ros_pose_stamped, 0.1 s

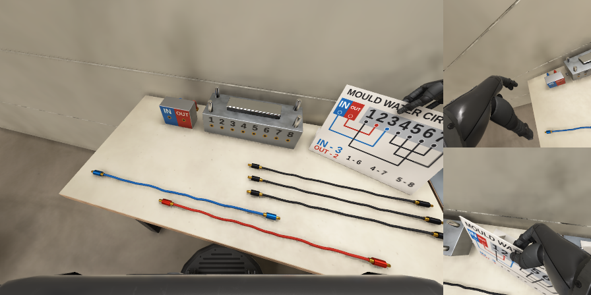R 499 -569 228, -12 60 -79, 82 -38 -42, 1, tips 16 37 125, 22 55 127, 4 53 126, -13 51 122, -27 49 109. L 434 354 554, 0 0 -100, -100 0 0, 96, tips 15 12 123, 24 -105 124, 6 -106 125, -10 -40 66, -21 -39 59. Base. Head 0 52. Camera 68 -2 591, 61 0 -79, 0 -100 0
right_pose: {position: {x: 0.4992, y: -0.5688, z: 0.2283}, orientation: {x: -0.825, y: -0.462, z: -0.100, w: 0.310}}
right_gripper: {position: 0.0015}
right_thumb: {thumb_x: 0.0160, thumb_y: 0.0375, thumb_z: 0.1246}
right_index: {index_x: 0.0217, index_y: 0.0548, index_z: 0.1267}
right_middle: {middle_x: 0.0038, middle_y: 0.0531, middle_z: 0.1255}
right_ring: {ring_x: -0.0127, ring_y: 0.0506, ring_z: 0.1215}
right_little: {little_x: -0.0271, little_y: 0.0486, little_z: 0.1087}
left_pose: {position: {x: 0.4345, y: 0.3540, z: 0.5537}, orientation: {x: -0.707, y: 0.707, z: -0.001, w: 0.001}}
left_gripper: {position: 0.0960}
left_thumb: {thumb_x: 0.0151, thumb_y: 0.0123, thumb_z: 0.1230}
left_index: {index_x: 0.0240, index_y: -0.1054, index_z: 0.1244}
left_middle: {middle_x: 0.0059, middle_y: -0.1062, middle_z: 0.1253}
left_ring: {ring_x: -0.0100, ring_y: -0.0401, ring_z: 0.0664}
left_little: {little_x: -0.0210, little_y: -0.0386, little_z: 0.0593}
base: {forward: 0.0000, left: 0.0000, turn_left: 0.000}
head: {pan: -0.001, tilt: 0.909}

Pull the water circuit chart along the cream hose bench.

right_pose: {position: {x: 0.4991, y: -0.5685, z: 0.2288}, orientation: {x: -0.825, y: -0.462, z: -0.100, w: 0.310}}
right_gripper: {position: 0.0057}
right_thumb: {thumb_x: 0.0160, thumb_y: 0.0350, thumb_z: 0.1245}
right_index: {index_x: 0.0207, index_y: 0.0573, index_z: 0.1266}
right_middle: {middle_x: 0.0038, middle_y: 0.0560, middle_z: 0.1255}
right_ring: {ring_x: -0.0127, ring_y: 0.0529, ring_z: 0.1214}
right_little: {little_x: -0.0276, little_y: 0.0526, little_z: 0.1087}
left_pose: {position: {x: 0.4343, y: 0.3542, z: 0.5537}, orientation: {x: -0.707, y: 0.707, z: -0.001, w: 0.001}}
left_thumb: {thumb_x: 0.0150, thumb_y: 0.0120, thumb_z: 0.1231}
left_index: {index_x: 0.0240, index_y: -0.1054, index_z: 0.1243}
left_middle: {middle_x: 0.0060, middle_y: -0.1062, middle_z: 0.1253}
left_ring: {ring_x: -0.0100, ring_y: -0.0402, ring_z: 0.0661}
left_little: {little_x: -0.0215, little_y: -0.0384, little_z: 0.0598}
base: {forward: -0.0002, left: -0.0001, turn_left: 0.000}
